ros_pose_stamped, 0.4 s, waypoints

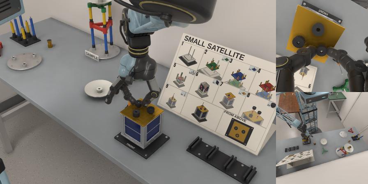R 411 -291 152, 0 0 -100, -7 100 0, 18, tips 0 -23 175, 30 96 176, 0 19 178, -30 94 177. Base. Camera -328 -623 774, 74 33 -59, 41 -91 0
pose: {position: {x: 0.4110, y: -0.2914, z: 0.1520}, orientation: {x: 0.035, y: -0.999, z: 0.001, w: 0.001}}
gripper: {position: 0.0181}
thumb: {thumb_x: 0.0000, thumb_y: -0.0229, thumb_z: 0.1754}
index: {index_x: 0.0303, index_y: 0.0963, index_z: 0.1760}
middle: {middle_x: 0.0000, middle_y: 0.0185, middle_z: 0.1777}
ring: {ring_x: -0.0303, ring_y: 0.0943, ring_z: 0.1765}
base: {forward: 0.0000, left: 0.0000, turn_left: 0.000}

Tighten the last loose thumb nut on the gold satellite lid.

pose: {position: {x: 0.4110, y: -0.2907, z: 0.1519}, orientation: {x: -0.105, y: -0.995, z: 0.000, w: 0.000}}
gripper: {position: 0.0029}
thumb: {thumb_x: 0.0000, thumb_y: -0.0013, thumb_z: 0.1665}
index: {index_x: 0.0303, index_y: 0.0962, index_z: 0.1761}
middle: {middle_x: 0.0000, middle_y: -0.0130, middle_z: 0.1625}
ring: {ring_x: -0.0303, ring_y: 0.0942, ring_z: 0.1766}
